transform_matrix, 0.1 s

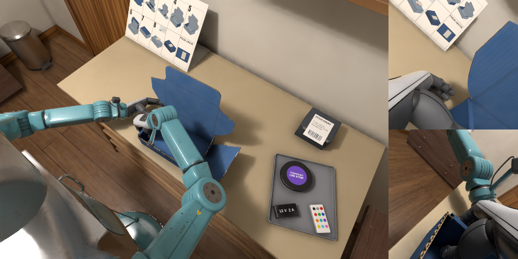R 436 124 22, 0 0 -100, -6 100 0, 5, tips 15 31 124, 21 52 125, 4 52 125. L 537 133 48, 31 -93 -18, -88 -36 32, 89, tips 32 9 123, 21 -96 126, 4 -96 125. Base. Camera 207 -287 833, 39 29 -87, 61 -79 1
right matrix: -0.998 -0.059 -0.002 0.436 -0.059 0.998 0.000 0.124 0.002 0.000 -1.000 0.022; gripper: 0.005; thumb: 0.015 0.031 0.124; index: 0.021 0.052 0.125; middle: 0.004 0.052 0.125
left matrix: 0.368 -0.876 0.313 0.537 -0.058 -0.357 -0.932 0.133 0.928 0.325 -0.182 0.048; gripper: 0.089; thumb: 0.032 0.009 0.123; index: 0.021 -0.096 0.126; middle: 0.004 -0.096 0.125
base: 0.000 0.000 0.000

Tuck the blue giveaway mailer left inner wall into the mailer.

right matrix: -0.998 -0.059 -0.004 0.438 -0.059 0.998 -0.002 0.123 0.004 -0.002 -1.000 0.020; gripper: 0.000; thumb: 0.015 0.038 0.122; index: 0.021 0.049 0.124; middle: 0.004 0.048 0.123
left matrix: 0.356 -0.878 0.319 0.537 -0.080 -0.369 -0.926 0.133 0.931 0.304 -0.202 0.036; gripper: 0.073; thumb: 0.002 -0.008 0.124; index: 0.021 -0.095 0.126
